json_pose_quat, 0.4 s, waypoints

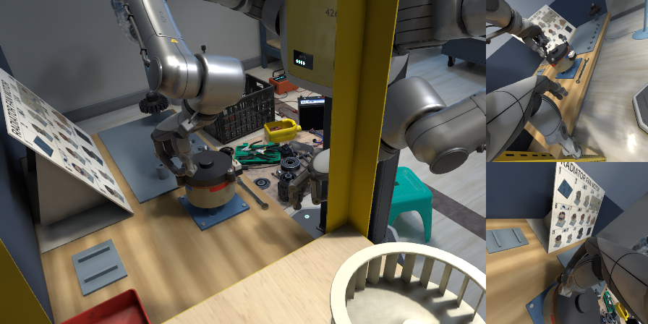R 586 15 108, 0 -1 -100, 26 -97 1, 0, tips 18 42 123, 19 60 124, 7 48 68, -11 47 60. L 428 265 67, 0 0 -100, -56 83 0, 104, tips 9 10 133, 26 -112 134, 7 -112 135, -11 -43 71. Base. Camera 901 583 553, -53 -63 -56, -72 69 -8
{"right": {"position": [0.586, 0.015, 0.108], "rotation": [0.003, 0.991, 0.131, -0.001], "gripper": 0.000, "thumb": [0.018, 0.042, 0.123], "index": [0.019, 0.060, 0.124], "middle": [0.007, 0.048, 0.068], "ring": [-0.011, 0.047, 0.060]}, "left": {"position": [0.428, 0.265, 0.067], "rotation": [0.002, 0.295, -0.955, 0.000], "gripper": 0.104, "thumb": [0.009, 0.010, 0.133], "index": [0.026, -0.112, 0.134], "middle": [0.007, -0.112, 0.135], "ring": [-0.011, -0.043, 0.071]}, "base": [0.000, 0.000, 0.000]}

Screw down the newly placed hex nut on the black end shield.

{"right": {"gripper": 0.005, "thumb": [0.017, 0.035, 0.123], "index": [0.018, 0.067, 0.124], "middle": [0.007, 0.048, 0.071], "ring": [-0.011, 0.046, 0.063]}, "left": {"gripper": 0.103, "thumb": [0.008, 0.010, 0.133], "middle": [0.007, -0.113, 0.135]}}
